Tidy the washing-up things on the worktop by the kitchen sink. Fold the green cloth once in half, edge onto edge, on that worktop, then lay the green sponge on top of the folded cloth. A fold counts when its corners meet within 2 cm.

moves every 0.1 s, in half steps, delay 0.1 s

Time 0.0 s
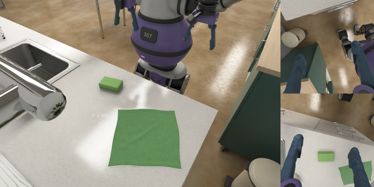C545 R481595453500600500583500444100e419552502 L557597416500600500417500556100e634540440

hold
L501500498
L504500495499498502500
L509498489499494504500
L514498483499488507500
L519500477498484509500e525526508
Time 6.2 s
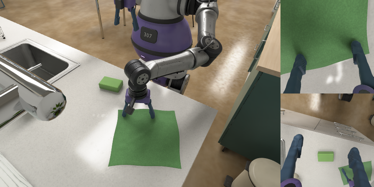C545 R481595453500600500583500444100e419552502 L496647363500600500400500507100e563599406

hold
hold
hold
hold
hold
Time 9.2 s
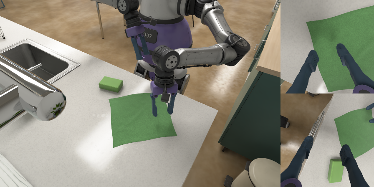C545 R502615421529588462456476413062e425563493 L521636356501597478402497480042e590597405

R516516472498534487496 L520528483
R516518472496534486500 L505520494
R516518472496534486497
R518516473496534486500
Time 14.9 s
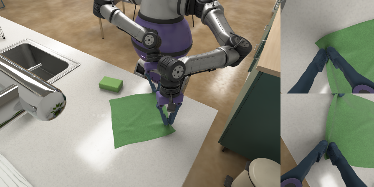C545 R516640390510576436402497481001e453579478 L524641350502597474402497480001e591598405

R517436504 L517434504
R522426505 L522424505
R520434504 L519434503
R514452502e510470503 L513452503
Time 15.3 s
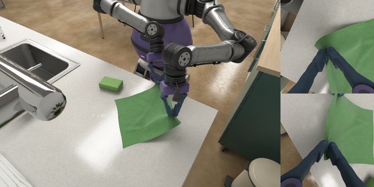C545 R520627391510576436402497481001e454573478 L528628350502596474402497480001e594593405

R506474500 L507474501
hold
R500500500 L500500500500500500500
hold
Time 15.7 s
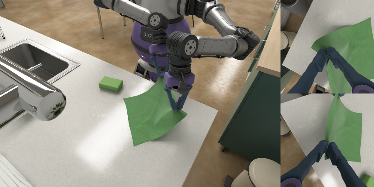C545 R522620391510576436402497481001e456568479 L529621351502596474402497480001e594590404

hold
hold
hold
hold
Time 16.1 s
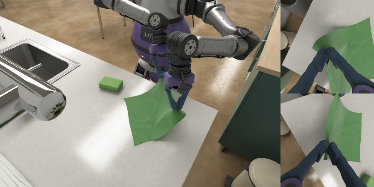C545 R522620392510576436402497481001e456568479 L529621351502596474402497480001e595590404

hold
hold
hold
hold
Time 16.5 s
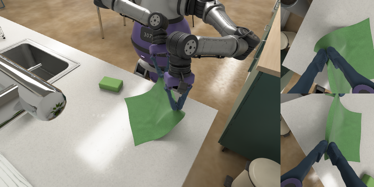C545 R522620391510576436402497481001e456568478 L529621351502596474402497480001e595590404

hold
hold
hold
hold
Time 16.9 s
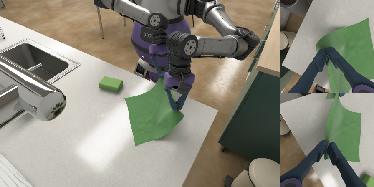C545 R522620391510576436402497481001e456568479 L529621351502596474402497480001e595590404

hold
hold
hold
hold
hold
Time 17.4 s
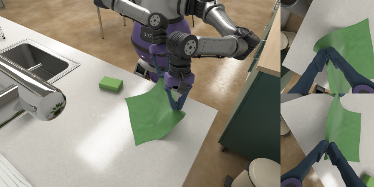C545 R522620391510576436402497481001e456568479 L529621351502596474402497481001e595590404

hold
hold
hold
hold
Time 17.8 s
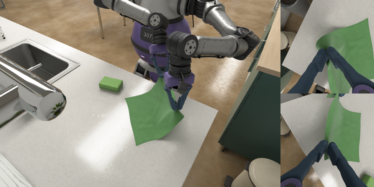C545 R522620392510576436402497481001e456568479 L529621351502596474402497480001e595590404

hold
hold
hold
hold
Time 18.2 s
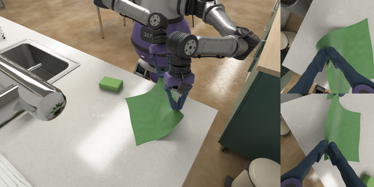C545 R522620392510576436402497481001e456568479 L529621351502596474402497480001e595590404

hold
hold
hold
hold
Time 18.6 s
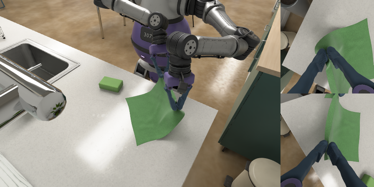C545 R522620391510576436402497481001e456568479 L529621351502596474402497480001e595590404

hold
hold
hold
hold
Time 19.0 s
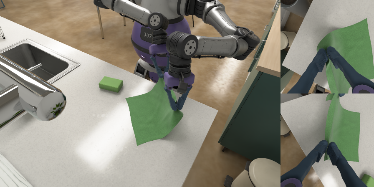C545 R522620391510576436402497481001e456568479 L529621351502596474402497480001e595590404

hold
hold
hold
hold
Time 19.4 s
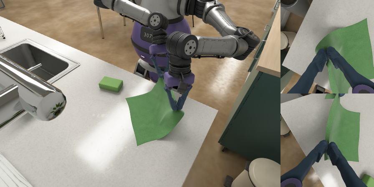C545 R522620391510576436402497481001e456568479 L529621351502596474402497480001e595590404

hold
hold
hold
hold
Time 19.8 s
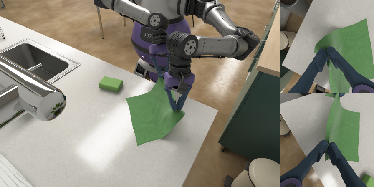C545 R522620391510576436402497481001e456568479 L529621351502596474402497480001e595590404

hold
hold
hold
hold
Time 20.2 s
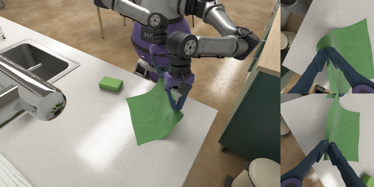C545 R522620391510576436402497481001e456568479 L529621351502596474402497480001e595590404

hold
hold
hold
hold
